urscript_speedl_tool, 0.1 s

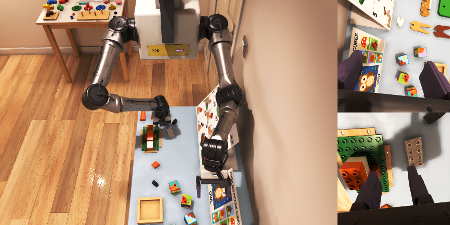R -64 1205 899, 0 100 0, 99 0 14, 44. L 142 978 417, 0 82 -57, -100 0 0, 94. Base. Camera 1285, -2 77 64, 100 2 0

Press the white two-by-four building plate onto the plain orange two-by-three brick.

speedl(in_tool([-0.018, 0.126, 0.126, 0.01, 0.02, -0.23]), a=5) # right
rq_move(135) # right
speedl(in_tool([0.000, 0.000, 0.000, 0.00, 0.00, 0.00]), a=5) # left
rq_move(0) # left
set_base([0.000, 0.000, 0.00])
